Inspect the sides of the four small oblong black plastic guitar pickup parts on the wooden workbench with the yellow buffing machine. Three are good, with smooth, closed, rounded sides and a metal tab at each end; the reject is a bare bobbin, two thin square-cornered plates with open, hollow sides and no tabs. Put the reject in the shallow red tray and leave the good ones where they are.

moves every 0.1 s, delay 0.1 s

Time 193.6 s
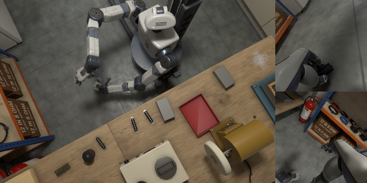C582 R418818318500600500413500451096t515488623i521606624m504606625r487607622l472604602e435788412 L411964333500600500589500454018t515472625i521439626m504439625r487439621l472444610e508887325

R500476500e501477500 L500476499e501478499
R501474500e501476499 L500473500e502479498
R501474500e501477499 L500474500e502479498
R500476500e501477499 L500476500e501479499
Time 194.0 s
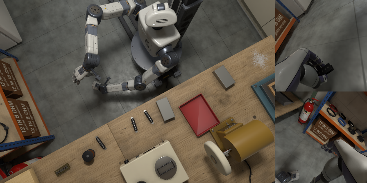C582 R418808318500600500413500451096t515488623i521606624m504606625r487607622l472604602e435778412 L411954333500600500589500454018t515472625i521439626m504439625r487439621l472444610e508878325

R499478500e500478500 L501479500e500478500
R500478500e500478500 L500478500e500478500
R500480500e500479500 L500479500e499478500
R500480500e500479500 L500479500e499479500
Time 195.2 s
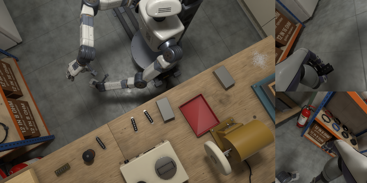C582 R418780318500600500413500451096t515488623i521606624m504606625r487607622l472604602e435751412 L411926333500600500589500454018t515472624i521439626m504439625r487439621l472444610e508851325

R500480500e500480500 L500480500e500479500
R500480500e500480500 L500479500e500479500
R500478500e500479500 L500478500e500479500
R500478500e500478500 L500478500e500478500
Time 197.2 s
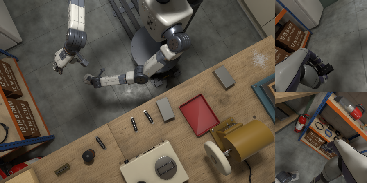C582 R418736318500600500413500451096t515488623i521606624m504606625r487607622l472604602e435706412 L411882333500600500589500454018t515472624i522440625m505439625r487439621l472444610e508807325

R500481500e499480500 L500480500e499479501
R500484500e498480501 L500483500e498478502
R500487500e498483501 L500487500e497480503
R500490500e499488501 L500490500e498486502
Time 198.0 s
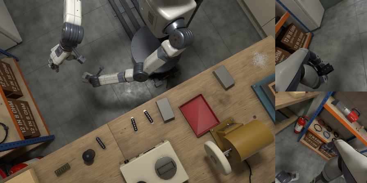C582 R418727318500600500413500451096t515488623i521606624m504606625r487607622l472604602e435697412 L411873333500600500589500454018t515472624i522440625m505439625r487439621l472444610e507796326

hold
R500498500 L500498500
R500496500 L500496500e500497500
R500493500e500493500 L500493500e500493500
R501489500e500489500 L500489500e499489500
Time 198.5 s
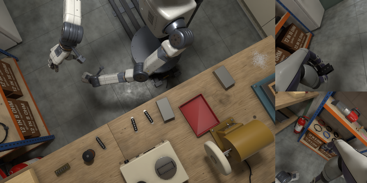C582 R418724318500600500413500451096t515488623i521606624m504606625r487607622l472604602e435695412 L411871333500600500589500454018t515472624i522440625m505439625r487439621l472444610e507795325

R500486500e500486500 L500485500e500485500
R500482500e500482500 L500482500e500482500
R500479500e500480500 L500479500e500480500
R500476500e501478500 L500476500e501479499
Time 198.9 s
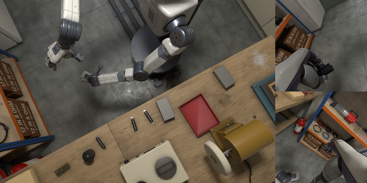C582 R418716318500600500413500451096t515488623i521606624m504606625r487607622l472604602e435688412 L411863333500600500589500454018t515472624i522440625m505439625r487439621l472444610e507788325

R500473500e502476499 L500473500e502479498
R501474500e501477500 L501475500e502479498
R500476500e501477500 L500476500e501478499
R500479500e500478500 L501478500e500478500
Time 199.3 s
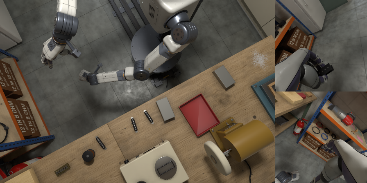C582 R418707318500600500413500451096t515488623i521606624m504606625r487607622l472604602e435678412 L411853332500600500589500454018t515472624i522440625m505439625r487439621l472444610e508778325

R500479500e500478500 L500479500e499478501
R500478500e500478500 L500479500t502490498i499505499e499478500
R500478500e500479500 L500478500e500479500
R500478500e500478500 L500477500e500479499
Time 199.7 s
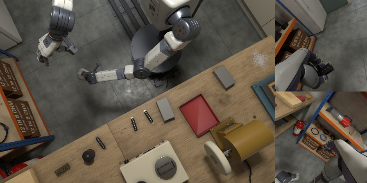C582 R418697318500600500413500451096t515488623i521606624m504606625r487607622l472604602e435669412 L411843333500600500589500454018t516472624i521439626m505439626r487440621l472444610e508769325

R500479500e500478500 L500478500e500478500
R500478500e500478500 L500478500t500490498i500507498e500478500
R500479500e500479500 L500479500e499478500
R500479500e500479500 L500480500e499478500
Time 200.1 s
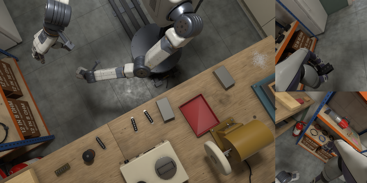C582 R418689318500600500413500451096t515488623i521606624m504606625r487607622l472604602e435660412 L411835333500600500589500454018t516472625i521439626m505439626r487440621l472444610e508760325

R500478500e500479500 L500478500e500479500
R500478500e500478500 L500477500e500479500
R500479500e500478500 L500479500e500478500
R500478500e500478500 L500479500e500479500
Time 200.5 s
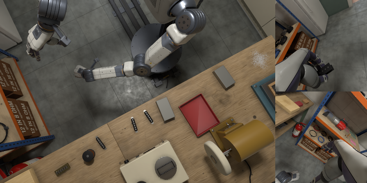C582 R418680318500600500413500451096t515488623i521606624m504606625r487607622l472604602e435651412 L411826332500600500589500454018t516472625i521439626m505439626r487440621l472444610e508751325

R500478500e500479500 L500478500e500479500
R500479500e500479500 L500479500e500478500
R500479500e500479500 L501479500e500479500
R500479500e500478501 L500478500e500478500
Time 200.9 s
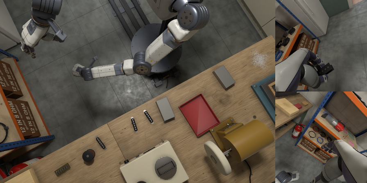C582 R418669318500600500413500451096t515488623i521606624m504606625r487607622l472604602e435642412 L411816333500600500589500454018t516472625i521439626m505439626r487440621l472444610e508742325

R500478500e500478500 L500478500e500478500
R500478501e500479500 L500478500e499478500
R500477500e500478500 L500477500e500478500
R500479500e500478500 L500479500e499478500
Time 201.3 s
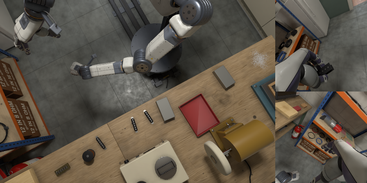C582 R418660318500600500413500451096t515488623i521606624m504606625r487607622l472604602e435633412 L411806333500600500589500454018t516472625i521439626m505439626r487440621l472444610e508733325

R500479500e500478500 L500479500e499478500
R500478500e500478500 L500478500e500478500
R500478500e500478500 L500478500e500478500
R500478500e500478500 L500478500e500478500
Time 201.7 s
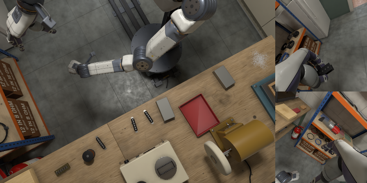C582 R418652318500600500413500451096t515488623i521606624m504606625r487607622l472604602e435623412 L411798333500600500589500454018t516472625i521439626m505439626r487440621l472444610e508723325

R500478500e500479500 L500478500e500479500
R500479500e500479500 L500479500t499490498r501501500e500479500
R500480500e500479500 L500479500e500479500
R500481500e500479500 L500480500e499478501
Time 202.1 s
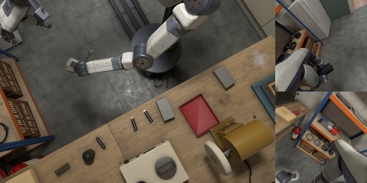C582 R418642318500600500413500451096t515488623i521606624m504606625r487607622l472604602e435614412 L411788332500600500589500454018t515472625i521439626m505439626r488439622l472444610e508714325

R500482500e499480501 L500483500e498477502
R500486500e498483501 L500486500e497479503
R500490500e499489501 L500489500e498486502
R500494500e500494500 L500494500e500494500
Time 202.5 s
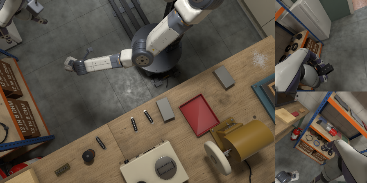C582 R418637318500600500413500451096t515488623i521606624m504606625r487607622l472604602e435607412 L411783332500600500589500454018t515472625i521439626m505439626r488439622l472444610e507706326

hold
L499499500
hold
Lm499502500
hold
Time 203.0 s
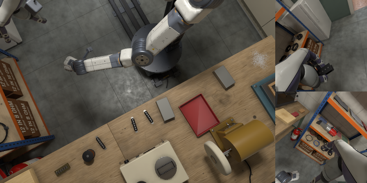C582 R418637318500600500413500451096t515488623i521606624m504606625r487607622l472604602e435607412 L411783333500600500589500454018t515472625i521439626m504439626r488439622l472444610e507706326

L502497498
L510491492500495500500
L520484485500490500500
L530478478500488500500t501490497
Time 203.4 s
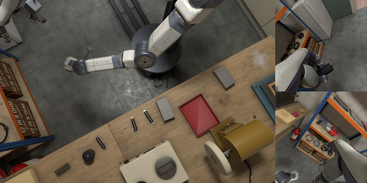C582 R418637318500600500413500451096t515488623i521606624m504606625r487607622l472604602e435607412 L415779330500600500592500460018t515472625i521439626m503439626r488439622l472444610e515709321

L535473474500487500500
L538471472500486500500
L538471472500486500500
L538472472500485499500
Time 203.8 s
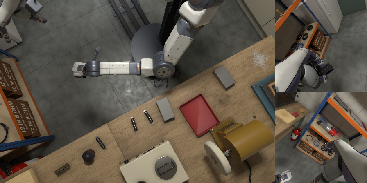C582 R418636318500600500413500451096t515488623i521606624m504606625r487607622l472604602e435607412 L431768318499600499598501479018t515472624i521439626m503439626r488439622l472444610e536714312

L538472472501484499500
L539473473501484500500
L540474473500484500500
L541475473500484499500
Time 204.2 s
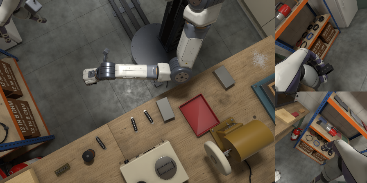C582 R418636318500600500413500451096t515488623i521606624m504606625r487607622l472604602e435607412 L450755306499600500600501506018t515472624i521439626m503439626r488439622l472444610e554714307

L541475473500483499500
L541477474500483499500
L541478475500483499500m501503499e537494499
L543478475500482500500
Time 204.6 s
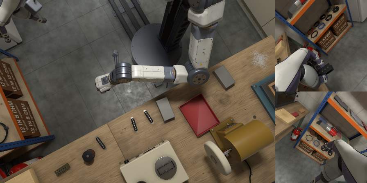C582 R418636318500600500413500451096t515488623i521606624m504606625r487607622l472604602e435607412 L467745295500600500595500530018t515472624i521439626m504439626r488439622l472444610e570711305

L544479475500482500500
L545481475500482499500
L545482476500482499500
L547484477500482499500
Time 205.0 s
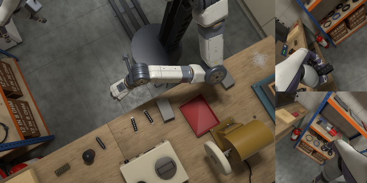C582 R418636318500600500413500451096t515488623i521606624m504606625r487607622l472604602e435607412 L484738286499600500586501552018t515472624i521439626m504439626r488439622l472444610e587706306

L549486478500482499500
L550488479500482499500
L551489480500482499500
L550492481500482500500
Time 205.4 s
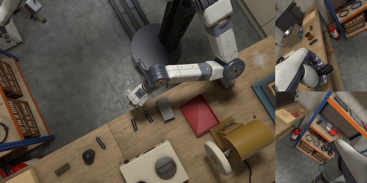C582 R418636318500600500413500451096t515488623i521606624m504606625r487607622l472604602e435607412 L505732278500600500570500572018t515472624i521439626m504439626r488439622l472444610e602701312

L552495482500482500500
L553499485500482499500
L554502487500482499500
L553504489500483499500
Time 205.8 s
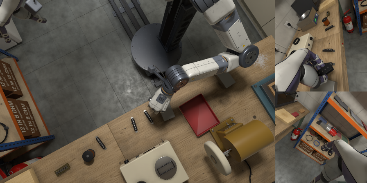C582 R418636318500600500413500451096t515488623i521606624m504606625r487607622l472604602e435607412 L527731271500600500548501587018t515472624i521439626m504439626r488439622l472444610e614698326

L554506489500484499500
L554506489500484500500
L554506489500484500500
L553506490500485499500
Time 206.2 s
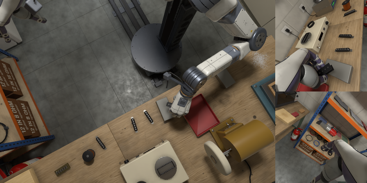C582 R418636318500600500413500451096t515488623i521606624m504606625r487607622l472604602e435607412 L553733267499600500524500597018t515472624i521439626m504439626r488439622l472444610e622695342

L554507490500485499500
L552511490500486500500e500502531
L548517491500486500500e492511530
L535526493500488499500e487515522
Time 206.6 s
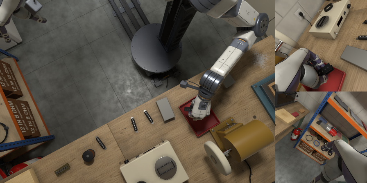C582 R418636318500600500413500451096t515488623i521606624m504606625r487607622l472604602e435607412 L572738263499600500506500600018t515472624i521439626m504439626r488439622l472444610e622696355

L522533496500490499500e486515515
L510533498500494499500t502491498m500503498r499501500e488513510
L503528499e491510506
L500520500499499500500e494506503
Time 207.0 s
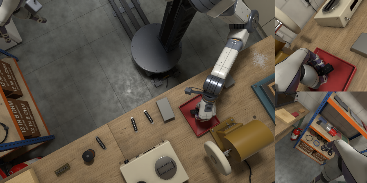C582 R418636318500600500413500451096t515488623i521606624m504606625r487607622l472604602e435607412 L578750262500600500496500600018t516472625i521439626m504440626r487440622l472444610e617701359

L500512500e496503502
L500505500t500491498r501502499
hold
hold
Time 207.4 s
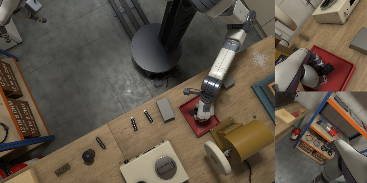C582 R418636318500600500413500451096t515488623i521606624m504606625r487607622l472604602e435607412 L578754262500600500496500600018t516472625i521439626m504440625r488441621l472444610e616702360

Lr500500501
L500499500t500496499i500503499m500501500r499500500
L500498500t500501500i500499500m500499500r500500499
L500497500t500502500i500497500m500498500r500498499l500497500
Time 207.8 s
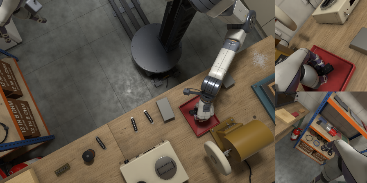C582 R418636318500600500413500451096t515488623i521606624m504606625r487607622l472604602e435607412 L578753262500600500496500600020t516474625i522438626m504439626r487440621l472444610e616702360

L500495500t500504500i500496500m500495500r500495500l500495500
L499487500t500511500i500486500m500487500r500489500l500484500
L498477500t499512500i500484500m500486500r500484501l500479500
L493466499t499508500m500488500r500486500
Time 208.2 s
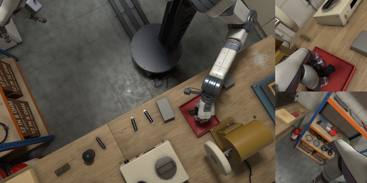C582 R418636318500600500413500451096t515488623i521606624m504606625r487607622l472604602e435607412 L577748262500600500496500600040t516483625i522426626m504428626r487430621l472429610e618701359

L487459497i499495500l501490499
L477460496r500497500
L470466495t500499500
L470472494e495503466
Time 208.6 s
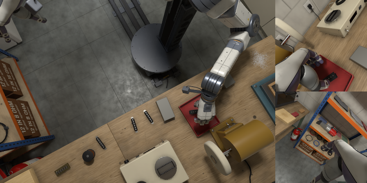C582 R418636318500600500413500451096t515488623i521606624m504606625r487607622l472604602e435607412 L567730260500600499496501600049t515485625i521421626m504422626r487421622l473419609e618701350

L476480495
L486489497
hold
L500499500
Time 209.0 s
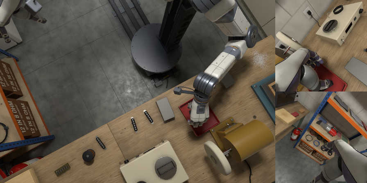C582 R418636318500600500413500451096t515488623i521606624m504606625r487607622l472604602e435607412 L562726259500600500496500600048t515485625i521421626m504422626r487421622l473419609e616701342

hold
L500500500
hold
hold
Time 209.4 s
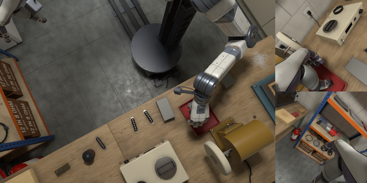C582 R418636318500600500413500451096t515488623i521606624m504606625r487607622l472604602e435607412 L562726259500600500496500600048t515485625i521421626m504422626r487421622l473419609e616701342

hold
hold
hold
hold
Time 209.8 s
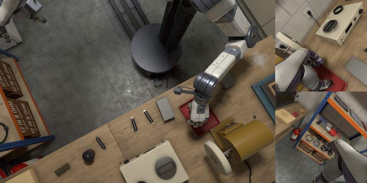C582 R418636318500600500413500451096t515488623i521606624m504606625r487607622l472604602e435607412 L562726259500600500496500600048t515485625i521421626m504422626r487421622l473419609e616701342

done
